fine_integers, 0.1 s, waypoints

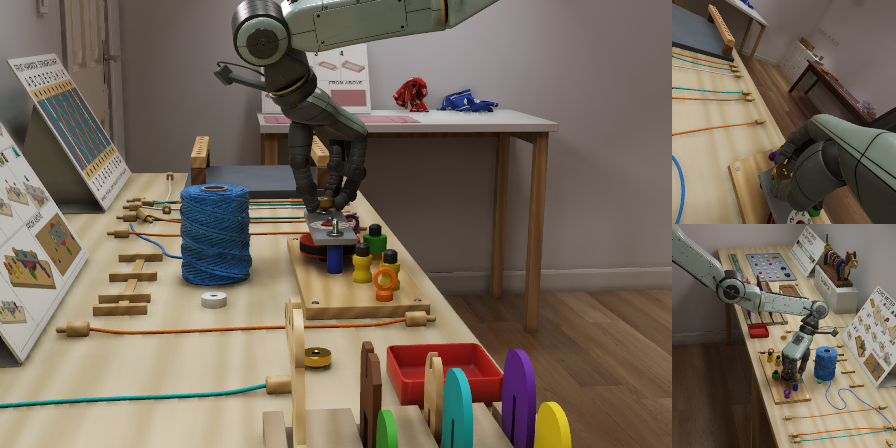R 625 -9 86, 0 0 -100, -69 -72 0, 19, tips 20 36 148, 31 74 150, 8 75 149, -13 49 71. Camera 514 1228 318, 7 -97 -21, -100 -8 1
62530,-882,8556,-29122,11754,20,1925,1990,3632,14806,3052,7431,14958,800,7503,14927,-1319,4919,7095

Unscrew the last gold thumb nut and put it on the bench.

62465,-903,8581,-29942,9553,7,433,2197,5924,14083,2870,6360,14625,776,6459,14512,-1319,5008,6837
